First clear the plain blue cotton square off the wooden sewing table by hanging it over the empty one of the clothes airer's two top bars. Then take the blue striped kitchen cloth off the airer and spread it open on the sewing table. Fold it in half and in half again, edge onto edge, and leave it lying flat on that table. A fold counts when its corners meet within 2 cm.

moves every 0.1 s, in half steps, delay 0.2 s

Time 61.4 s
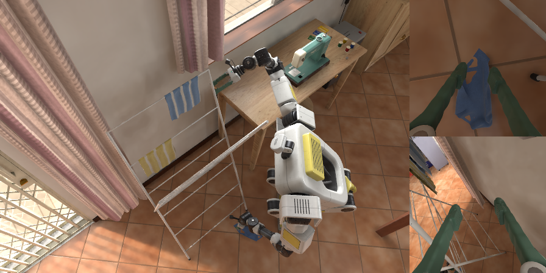C559 R500837541418550473480519596060e601849595 L545999399486599507540499592039e608968338

L499544509498488499500
L500534504
L500528500500498500500
L502526501
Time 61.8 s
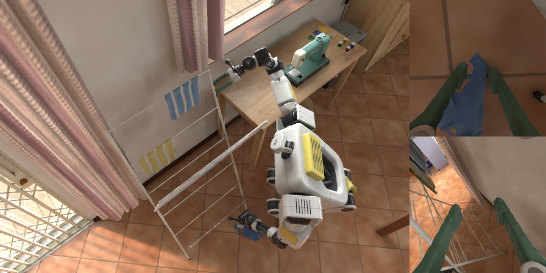C559 R500837541418550473480519596060e601849595 L545999401487599504528500596039e602970351

L500516500
hold
hold
hold
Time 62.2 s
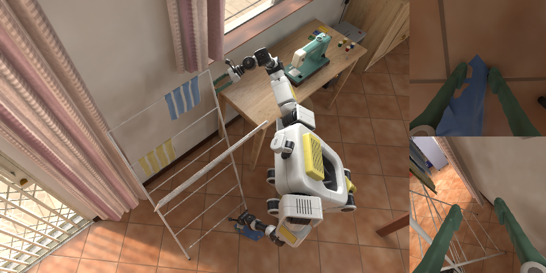C559 R500837541418550473480519596060e601849595 L545999401487599504528500596039e600970354

L500504500500500500461
L500508500
hold
L500502500
hold
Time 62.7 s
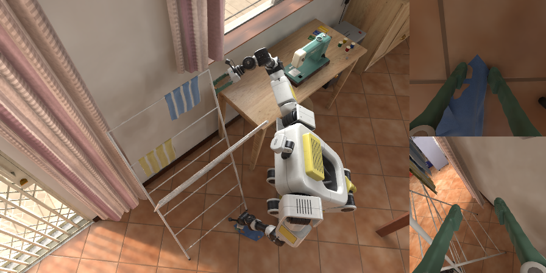C559 R500837541418550473480519596060e601849595 L545999401487599504528500596038e600970354

hold
hold
hold
hold
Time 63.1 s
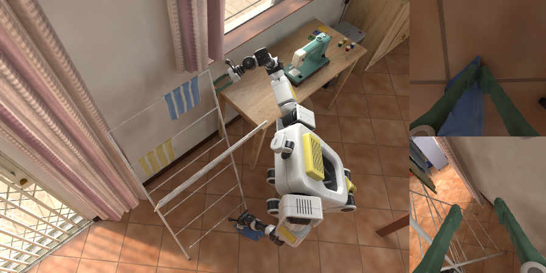C559 R500837541418550473480519596060e601849595 L545999401487599504528500596002e600970355

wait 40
L500478496
L499454490
L499434487
R500500500 L498424485
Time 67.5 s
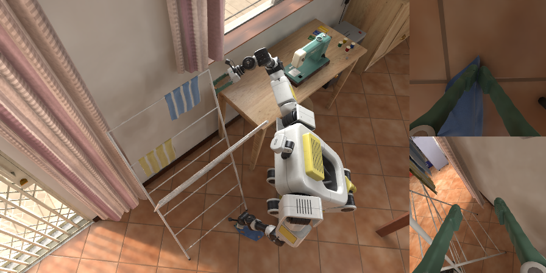C559 R500838541418550473480519596060e601849595 L545999401487599504528500596002e601970353

L496420483501500503500e531490446
L493418481502500504500e531488446
L489416476506500506500e537486445
L485412472507500511500
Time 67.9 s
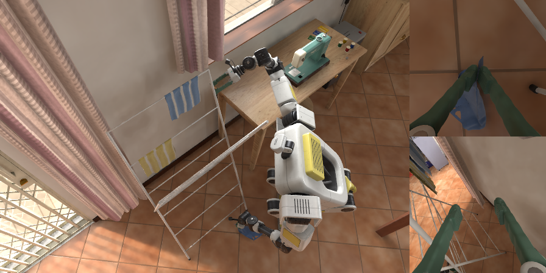C559 R500837541418550473480519596060e601849595 L544999397485599505528500596002e610968339

L481408467511500516500
L477408465513500520500
L474408462515500521500
L474406462517502522500
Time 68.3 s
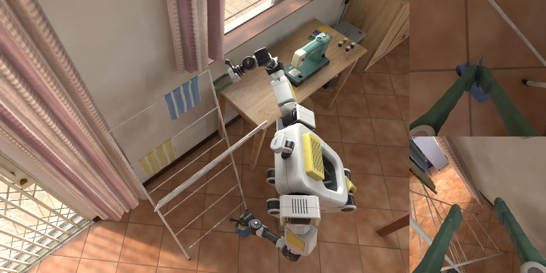C559 R500837541418550473480519596060e601849595 L541999391476596511528496596002e620964326

L473406460516502524500e536460431
L474406462516500524500e529456428
L474406462517500522500
L474406462517502522500
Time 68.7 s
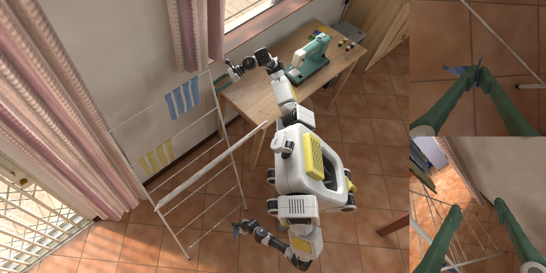C559 R500837541418550473480519596060e601849595 L535999383461589522530490595002e628955312

L476412466515502521500
L479422470513500520500
L483440475509500515500
L487460483505500510500
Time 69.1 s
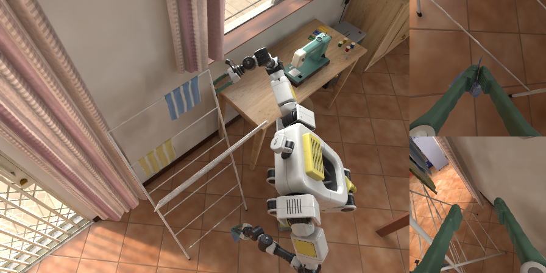C559 R500837541418550473480519596060e601849595 L530999375448579531533485593002e632945299

L494480491504500505500
hold
hold
hold
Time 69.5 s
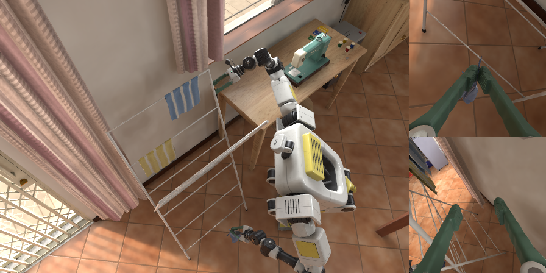C559 R500837541418550473480519596060e601849595 L528999372443574535534483593002e633942296

hold
R500496500 L500496500
R502490501e501488498 L500490500e503492502
R503482499e503480499 L500482500e505484503
